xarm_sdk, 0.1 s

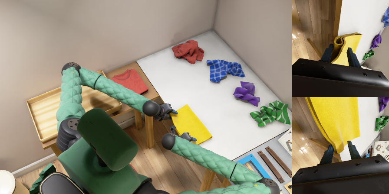R 571 -61 38, 65 -24 -72, 68 -25 69, 43. L 643 134 36, 60 -29 -75, 67 -32 67, 42. Base. Camera -148 -445 1620, 40 41 -82, 67 -74 -4
right.set_servo_cartesian([570.5, -60.8, 37.7, 136.0, 0.0, 70.0])
right.set_gripper_position(334)
left.set_servo_cartesian([643.1, 134.5, 35.7, 138.2, 0.2, 64.1])
left.set_gripper_position(326)
base.move(0.0, 0.0, 0.0)

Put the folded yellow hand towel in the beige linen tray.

right.set_servo_cartesian([573.2, -62.2, 43.1, 136.0, 0.1, 70.2])
right.set_gripper_position(310)
left.set_servo_cartesian([644.8, 134.8, 39.0, 138.2, 0.2, 64.1])
